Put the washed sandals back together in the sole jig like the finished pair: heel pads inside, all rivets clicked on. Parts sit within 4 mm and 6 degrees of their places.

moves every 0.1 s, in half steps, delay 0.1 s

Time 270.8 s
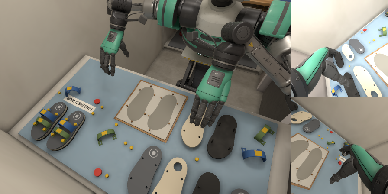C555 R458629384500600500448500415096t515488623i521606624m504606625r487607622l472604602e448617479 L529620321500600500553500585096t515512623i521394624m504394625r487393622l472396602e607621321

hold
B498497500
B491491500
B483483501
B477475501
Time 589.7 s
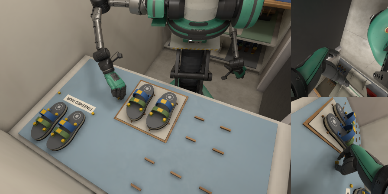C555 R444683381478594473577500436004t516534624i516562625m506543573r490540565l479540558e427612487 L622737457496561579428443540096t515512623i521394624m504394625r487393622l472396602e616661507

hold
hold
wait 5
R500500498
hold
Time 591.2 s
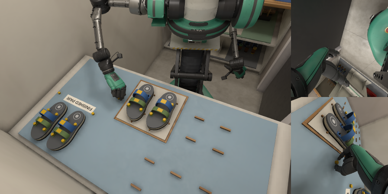C555 R444683381478594473577500436008t515530624i515563626m506544574r490540566l479539559e427613486 L622737457496561579428443540096t515512623i521394624m504394625r487393622l472396602e616661507

Rt500504500i501494500
Rt501500500i500498499
Rt501504499i501494498m500500499r500500499l500500499
Rt501507498i501493497m500500497r500500497l500500497
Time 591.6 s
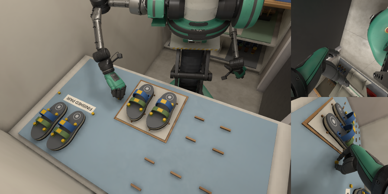C555 R444683381478594473577500436004t515533625i516559626m506544574r490540566l479539559e427613486 L622737457496561579428443540096t515512623i521394624m504394625r487393622l472396602e616661507

Rt500508498
Rm500500497r500500497
Rm500500497r500500497l501501498
Rt501507498m500500497l501501498
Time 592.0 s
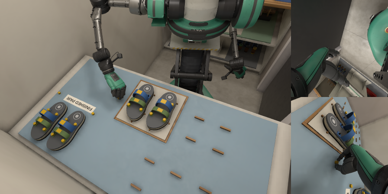C555 R444683381478594473577500436002t515533624i516558625m506544571r490540562l479539556e427613486 L622737457496561579428443540096t515512623i521394624m504394625r487393622l472396602e616661507

Rm500500497r500500497l500501498
R500498500
R500496500m500500497r500501498l500501498
R500494500
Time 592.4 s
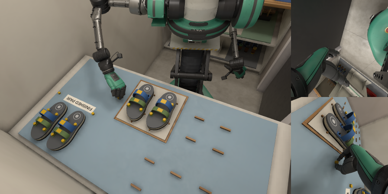C555 R444682381478594473577500436002t515534624i516558625m507544567r490540559l479541554e427613487 L622737457496561579428443540096t515512623i521394624m504394625r487393622l472396602e616661507

R500494500
Ri501495499m500501498r500501499l500500499
R500498498
hold
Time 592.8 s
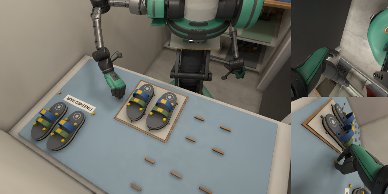C555 R444682381478594473577500436000t515535624i516557625m507545564r490542558l479541552e427612487 L622737457496561579428443540096t515512623i521394624m504394625r487393622l472396602e616661507

hold
Rt501504499
Rt500501500i500499500
Rt500499500i500501500
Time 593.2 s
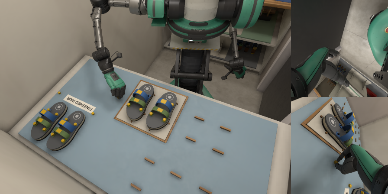C555 R444682380478594473577500436000t515536624i516556625m507545564r490542558l479541552e427613487 L622737457496561579428443540096t515512623i521394624m504394625r487393622l472396602e616661507

Rt500498500i500502500
Rt500498500i500502500
Rt500497500i499503500
Rt500494500i499507500m500500502r500500501l500500501
